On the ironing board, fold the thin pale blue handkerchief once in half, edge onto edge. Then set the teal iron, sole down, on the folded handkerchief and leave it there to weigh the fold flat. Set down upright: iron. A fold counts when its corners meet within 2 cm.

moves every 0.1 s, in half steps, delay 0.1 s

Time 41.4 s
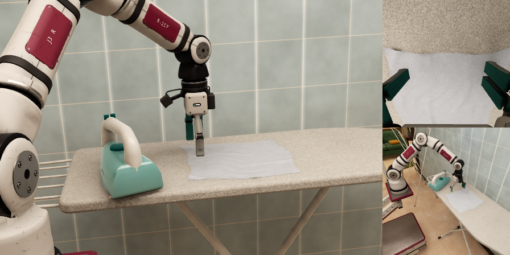C516 R500596538500600500491500600120e443494483

hold
hold
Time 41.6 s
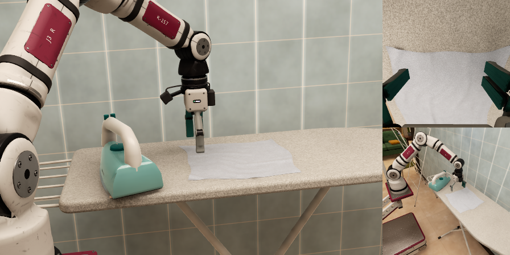C516 R500595538500600500492500600120e443493483

hold
hold
R516496491500488500494
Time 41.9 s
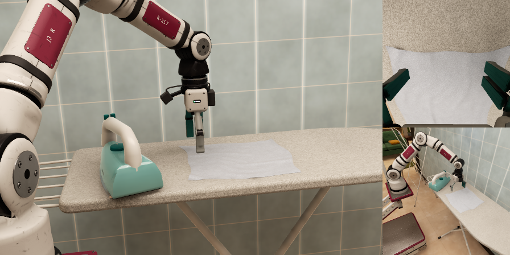C516 R500595538500600500492500600120e443493483

R535494485500474500488
R544492481500466500500
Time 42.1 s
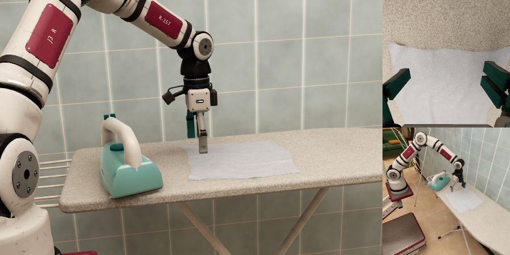C516 R504595536500600500482500598107e446494483

R542492481500464500493
R545492478500464500500
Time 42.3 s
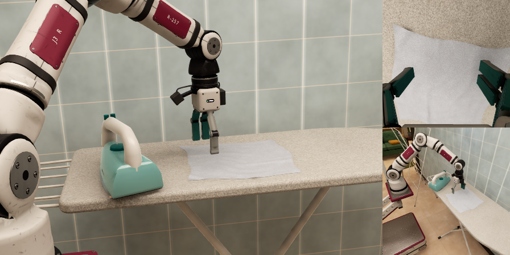C516 R508594534500600500469500595100e450494481

R546492480500464500494
R546492480502464499500
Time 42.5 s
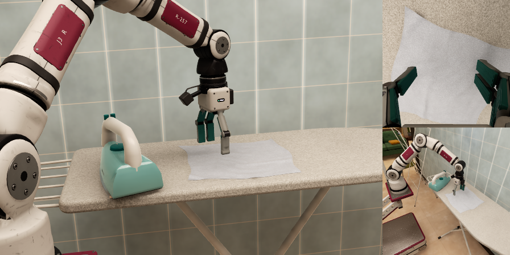C516 R513594532500600500456500590094e454494480

R543494479502464499494
R545492478499464498500
